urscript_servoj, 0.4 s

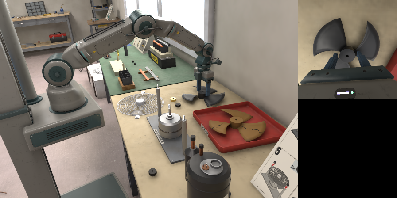R joints 17 64 14 62 -15 57 2, 715 -115 34, 0 0 -100, -7 -100 0, 62. Torso joints 513. Camera -35 -970 560, 40 80 -44, 87 -48 -8
servoj([0.2918, 1.1094, 0.2440, 1.0740, -0.2662, 0.9886, 0.0416])
rq_move(111)
set_torso([0.513])

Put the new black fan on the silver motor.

servoj([0.2916, 1.1103, 0.2439, 1.0726, -0.2662, 0.9893, 0.0415])
rq_move(171)
